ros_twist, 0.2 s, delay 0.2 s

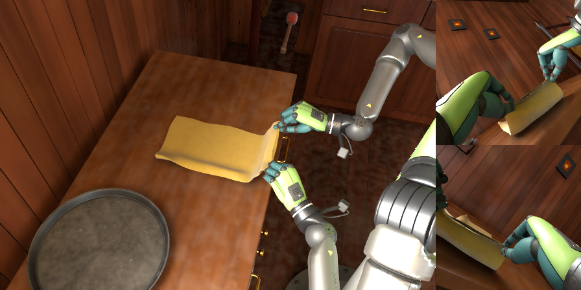R 466 21 82, 67 35 -65, 58 30 76, 0, tips 14 38 125, 17 51 126, 6 43 68, -10 40 60, -21 40 55. L 387 153 84, 87 -22 -45, -43 11 -90, 0, tips 15 -36 125, 17 -51 126, 7 -44 68, -10 -40 60, -21 -40 55. Camera 66 687 927, 44 -45 -78, -72 -70 0

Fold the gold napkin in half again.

right_twist: {linear: {x: 0.161, y: 0.079, z: 0.124}, angular: {x: -0.26, y: 0.49, z: 0.00}}
right_gripper: {position: 0.000}
right_thumb: {thumb_x: 0.000, thumb_y: 0.000, thumb_z: 0.000}
right_index: {index_x: 0.000, index_y: 0.000, index_z: 0.000}
right_middle: {middle_x: 0.000, middle_y: 0.000, middle_z: -0.009}
right_ring: {ring_x: 0.000, ring_y: 0.002, ring_z: -0.005}
right_little: {little_x: -0.001, little_y: 0.003, little_z: -0.006}
left_twist: {linear: {x: 0.161, y: 0.081, z: 0.125}, angular: {x: -0.20, y: 0.39, z: 0.13}}
left_gripper: {position: 0.000}
left_thumb: {thumb_x: 0.000, thumb_y: 0.000, thumb_z: 0.000}
left_index: {index_x: 0.000, index_y: 0.000, index_z: 0.000}
left_middle: {middle_x: 0.000, middle_y: 0.000, middle_z: -0.005}
left_ring: {ring_x: 0.000, ring_y: 0.000, ring_z: 0.000}
left_little: {little_x: -0.002, little_y: -0.005, little_z: -0.006}
